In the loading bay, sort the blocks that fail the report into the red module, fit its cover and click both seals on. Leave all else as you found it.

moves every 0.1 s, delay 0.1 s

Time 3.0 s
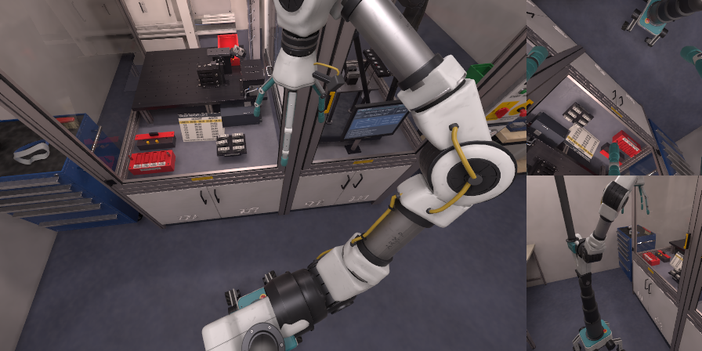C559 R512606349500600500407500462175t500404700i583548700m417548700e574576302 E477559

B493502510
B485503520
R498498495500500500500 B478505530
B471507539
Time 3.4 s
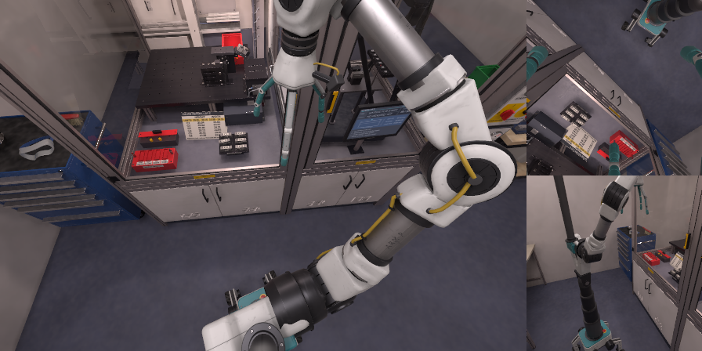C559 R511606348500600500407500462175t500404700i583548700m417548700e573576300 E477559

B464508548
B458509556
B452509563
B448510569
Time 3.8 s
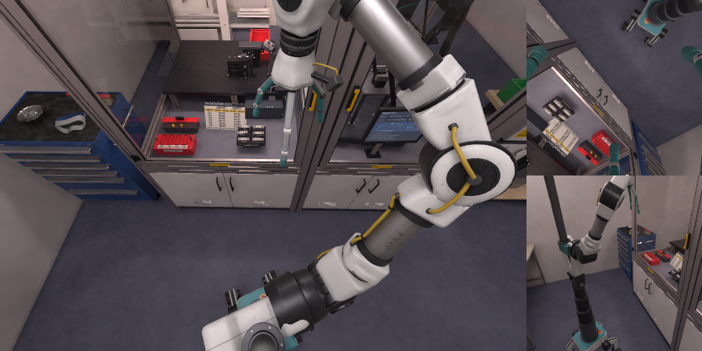C559 R511606348500600500407500462175t500404700i583548700m417548700e572576300 E477559

B444510575
B441510579
B437511583
B436511585
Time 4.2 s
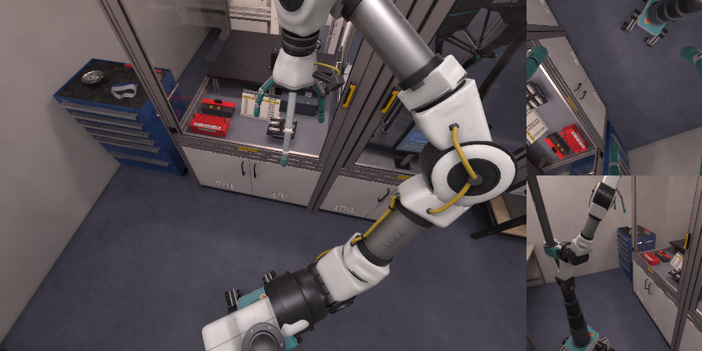C559 R512606349500600500408500462175t500404700i583548700m417548700e575576301 E477559

B435511586
B436511586
B437512585
B439511582
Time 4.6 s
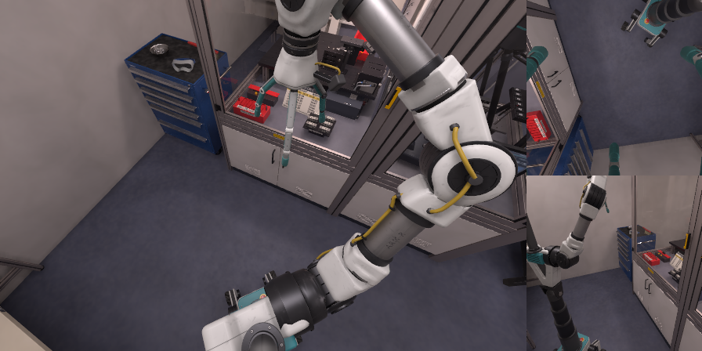C559 R512606349500600500407500462175t500404700i583548700m417548700e575576302 E477559

B441511578
B444510574
B449510568
B454509561
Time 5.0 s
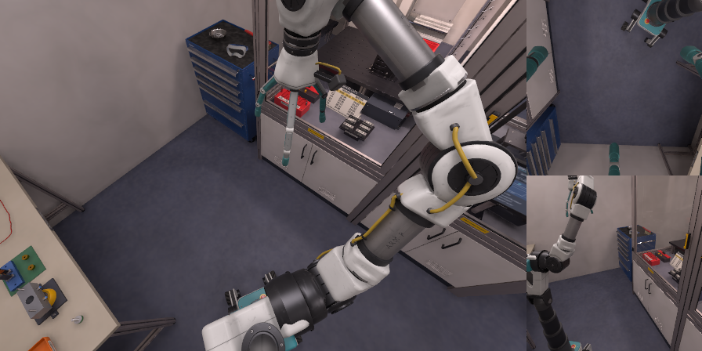C559 R513606349500600500407500462175t500404700i583548700m417548700e576576302 E477559

B460508554
B466507546
B473506537
B480505527
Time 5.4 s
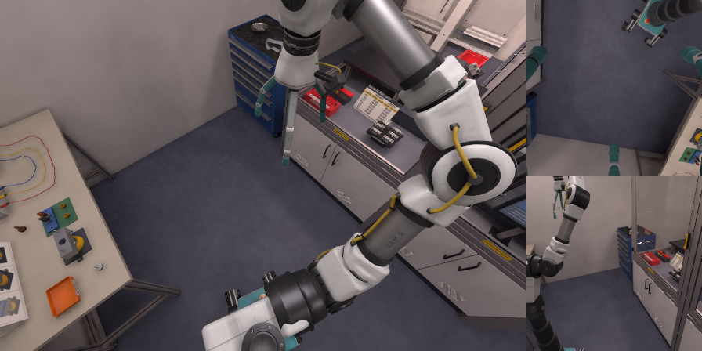C559 R512606349500600500407500462175t500404700i583548700m417548700e575576303 E477559

B487503518
hold
hold
hold
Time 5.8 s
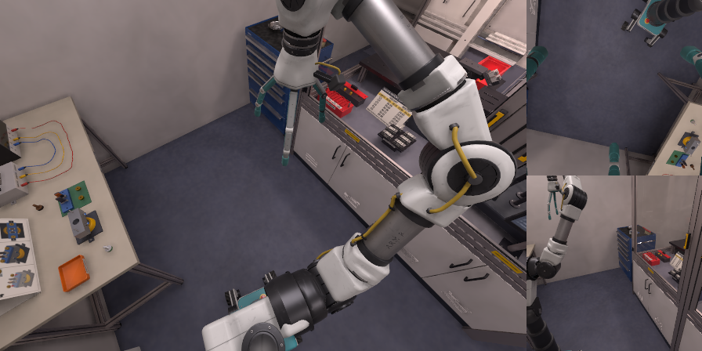C559 R512606349500600500407500462175t500404700i583548700m417548700e575576303 E477559

B500500500 E494499
E474495
E442490
E407484
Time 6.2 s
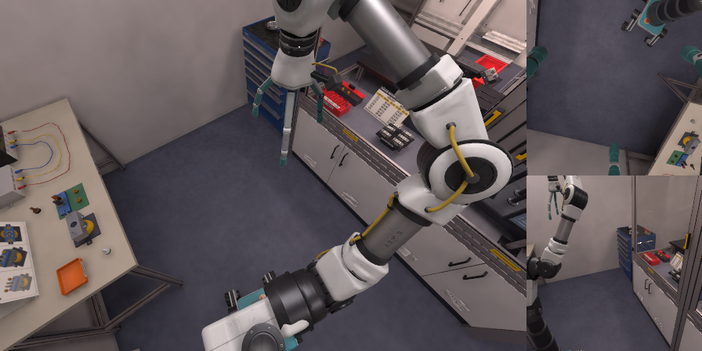C559 R509606349500600500408500460175t500404700i583548700m417548700e572576303 E476559

E377479
E360475
E357475
E369477
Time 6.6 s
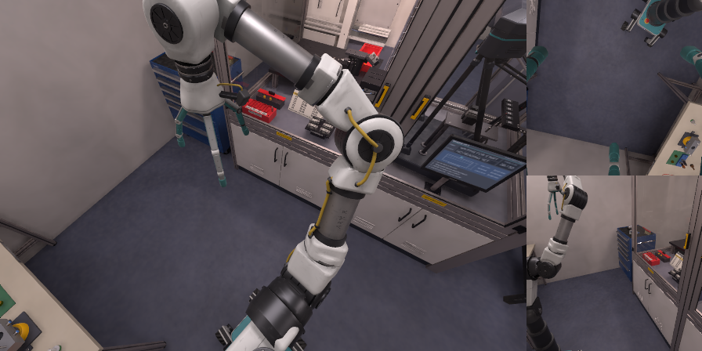C554 R460607342500600500434500425175t500404700i583548700m417548700e537577328 E451554

E394481
E430488
hold
hold
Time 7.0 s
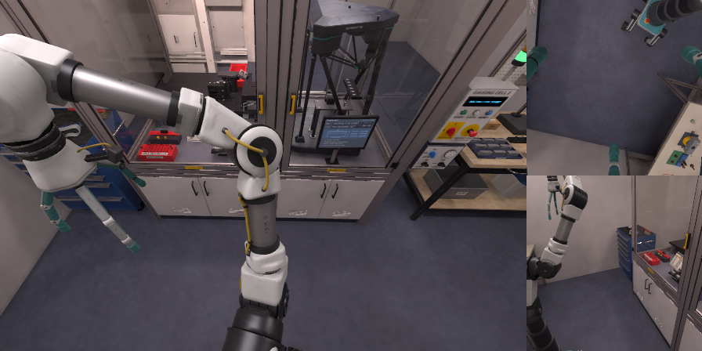C549 R414608312500600500477500403175t500404700i583548700m417548700e489578336 E423549

hold
hold
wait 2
R498501503499497501500t500501500i499500500m501500500
R493503509498494503500t500507500i494497500m506497500
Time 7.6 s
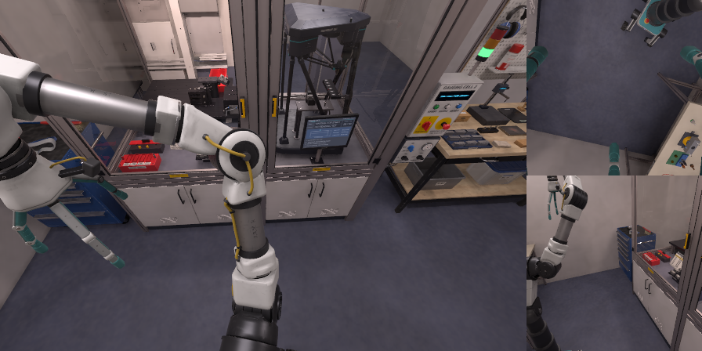C549 R410608307500600500483500402175t500404700i583548700m417548700e484579335 E420549

R485508519495489506500t500512500i490494500m510494500
R478512529493484509500t500511500i490494500m510494500
R471516538491478512500t500511500i491494500m509494500
R466518544491474515500t500511500i491494500m509494500
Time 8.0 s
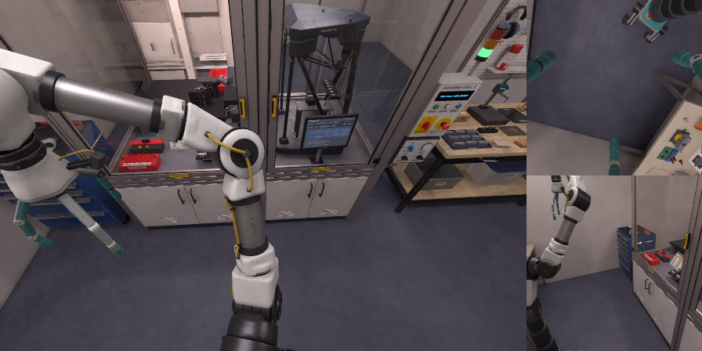C549 R406610313495600495493495400155t500416700i573542700m427542700e483582341 E420549

R464520547491472518500t500511500i491495500m509495500
R464520547491472520500t500511500i490495500m510495500
R465519545492472522500t500511500i490495500m510495500e498546542
R467518543493473523500t500511500i490495500m510495500e498547538
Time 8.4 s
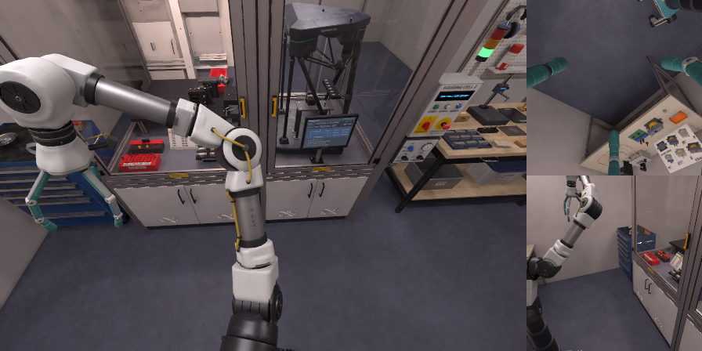C549 R392617328479595478529485405123t500433700i559534700m441534700e482597357 E420549

R469517540495474525500t500511500i490494500m510494500e501547535
R471516538496475527500t500511500i490494500m510494500e504547532
R474513535497476530500t500511500i490494500m510494500e508549531
R476511532498477532500t500512500i490494500m510494500
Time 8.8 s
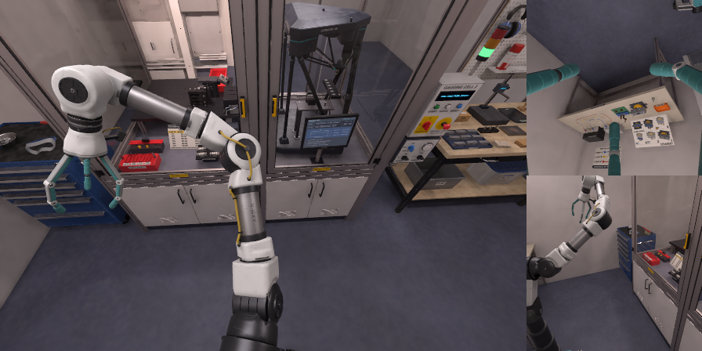C549 R381622339465587465556490418096t500446700i547528700m453528700e482608364 E420549

R479508528499480534500t500512500i490494500m510494500
R482505523500482536500t500512500i490494500m510494500
R486500517501485537500t500512500i489494500m511494500
R489496513502488538500t500506500i490494500m510494500
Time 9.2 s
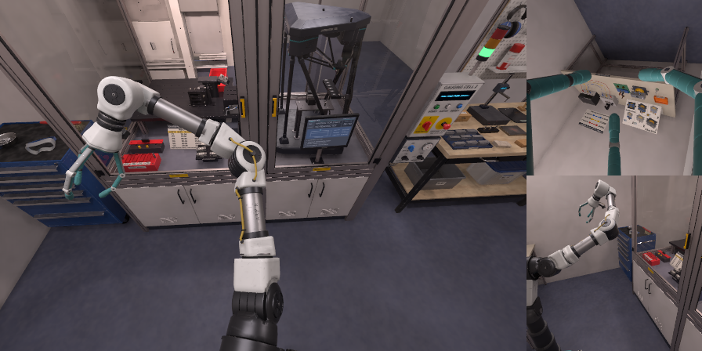C549 R371625349443567452575517436062t500464700i533519700m467519700e487627374 E420549

R491491509502491539500t500506500i495497500m505497500
R492487506503494539500t500505499i496498499m504498499
R493482504504496538500t500513497i486492496m514492496
R493478504504499537500t500500499i499499500m501499500
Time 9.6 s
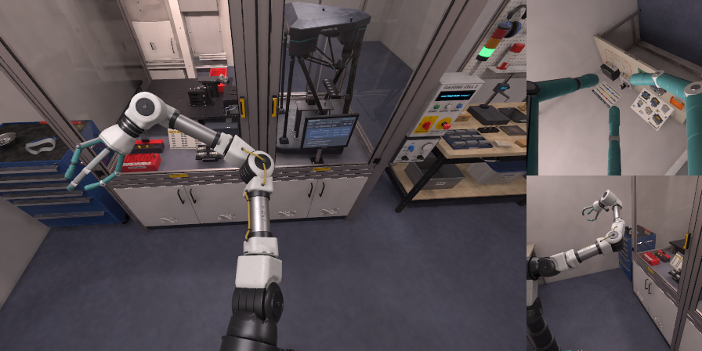C549 R367621352428543446569546444045t500472700i525515700m475515700e493639377 E420549

R492475505504501536500t500496501
R491472508504504534500
R488471513505507531500
R485469520505510529500
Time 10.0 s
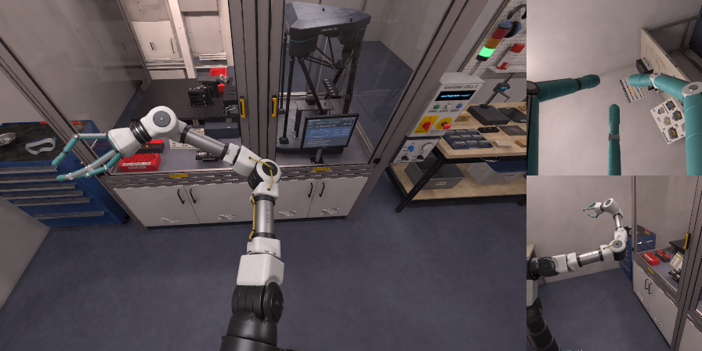C549 R362610355415510448541574447042t500472699i524513700m476514700e499651379 E420549

R482469530504514525500
R480472541503517522500
R480476553501521517500
R481482563500524514500
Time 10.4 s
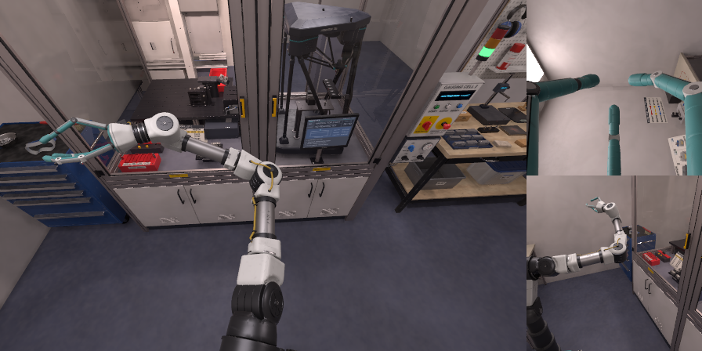C549 R357600364409490459515584447043t500472699i524514700m476514700e499652379 E420549

R486489571497527510500
R493497574495528507500
R501506576492528504500
R509512575490528503500
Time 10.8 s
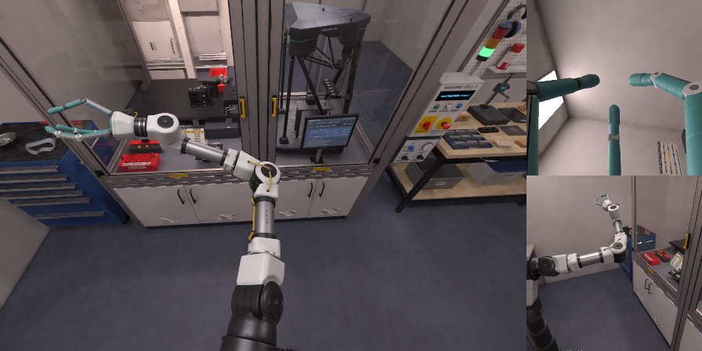C549 R350596392403477489486583445043t500472699i524514700m476514700e499653379 E420549

R514515567490525502500
R518516557491522502500
R521517549491519502500
R525518545491518502500
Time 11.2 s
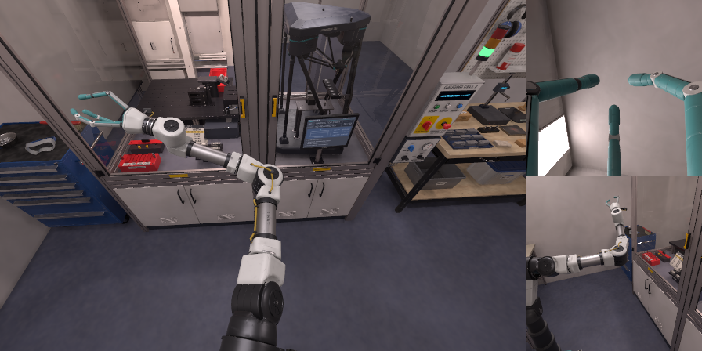C549 R354601416405475518469576443043t500472699i524514700m476514700e502658379 E420549

R531523546490519503500
R539528551489521503500
R547533554488522505500e522526496
R552536554487522506500
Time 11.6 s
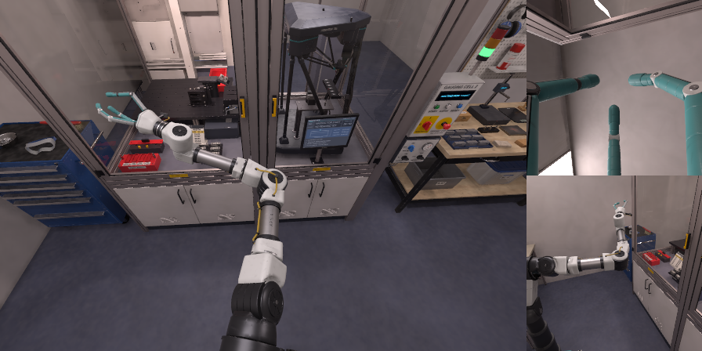C549 R362609432411475538456569443043t500472699i524514700m476514700e506663379 E420549

R556538551488522508500
R558537547489521509500
R560538543489520509500
R561539539489518509500
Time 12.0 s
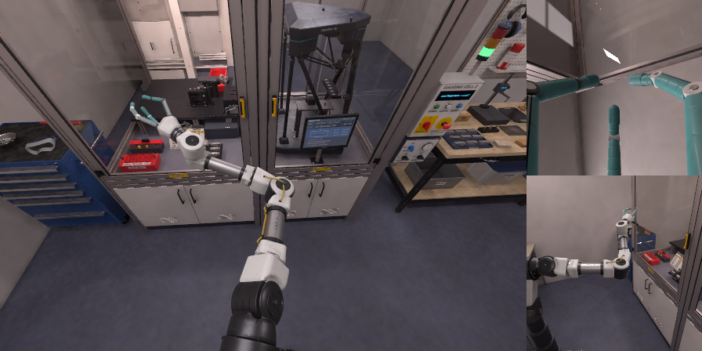C549 R380621451425476562438558447043t500472699i524514700m476514700e513672377 E420549

R563539536490518510500e520534488
R564539534491517511500e518534487
R566539532492517511500
R567539530492517512500
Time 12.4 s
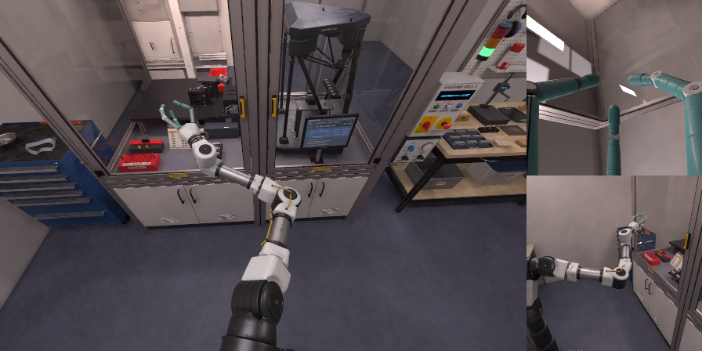C549 R401635466442477578422544455043t500472699i524514700m476514700e520683373 E420549

R569539527492516512500
R571540526492516513500
R573540525493516513500e510540478
R575541524493516514500e508539477
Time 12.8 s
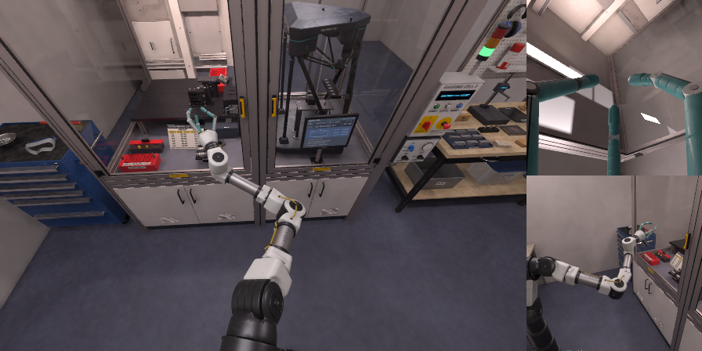C549 R424648476460478589410529467043t500472699i524514700m476514700e525696367 E420549

R575540522494516514500e506537477
R574538519494515514500e502536477
R567534516495514513500e500531480
R558529512496512511500e498526483
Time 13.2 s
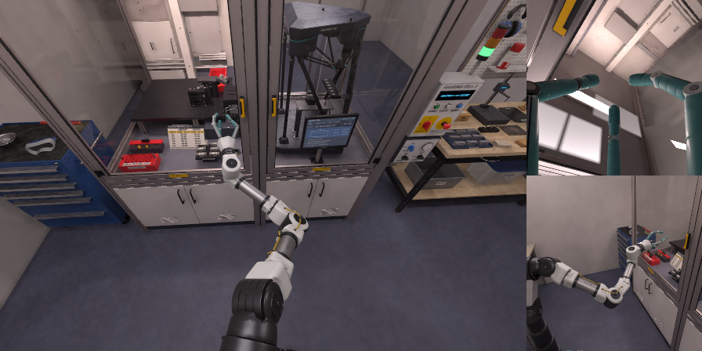C549 R453664486482481596402511484043t500472699i524514700m476514700e528711357 E420549

R544522509498509508500e497519488
R531515506499506506500
R518508503499504503500
hold
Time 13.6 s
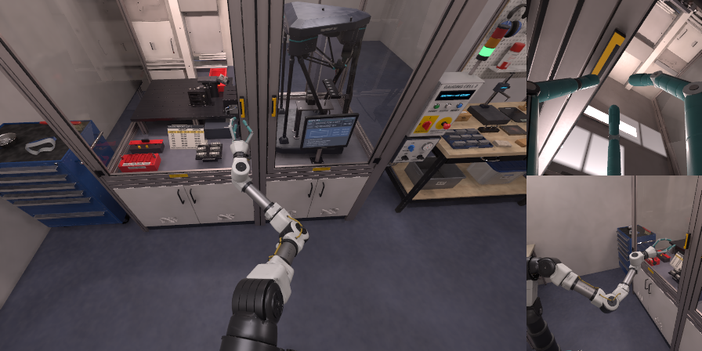C549 R467671489492482598400502492043t500472699i524514700m476514700e528716354 E420549

hold
hold
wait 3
R500497498
R500496497
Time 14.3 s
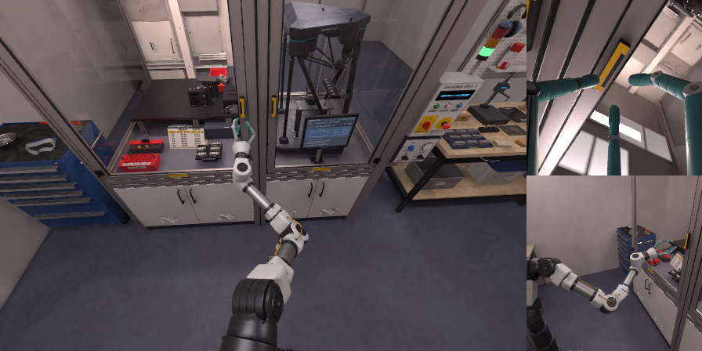C549 R469672490494483598400500494043t500472699i524514700m476514700e528716354 E420549

R500496496
hold
hold
hold
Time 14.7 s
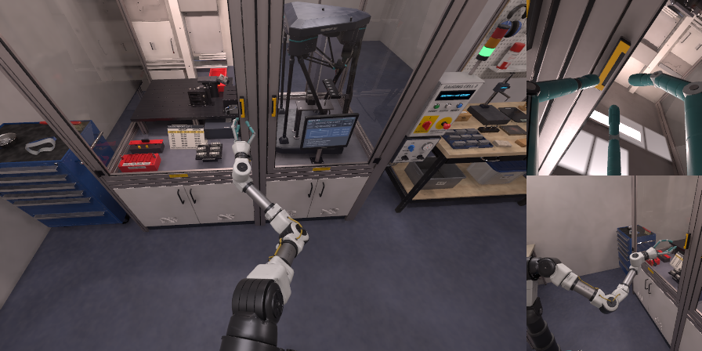C549 R469672489494483598400501494043t500472699i524514700m476514700e528716354 E420549

R499497506t500499500i501501500m499501500
R497495515t500494500i506504500m494504500
R495492529t500488500i511506500m489506500
R493491539i509505500m491505500
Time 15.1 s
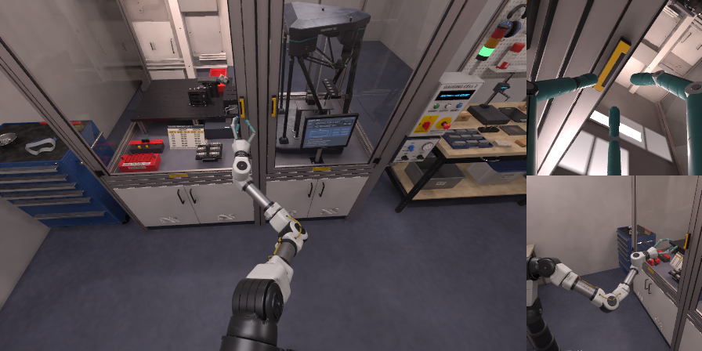C549 R468671492494483598400500494052t500468700i528516700m472516700e527715355 E420549

R492490545i505503500
R492490546e470471528
R494491539e474472524
R496492531e479475520
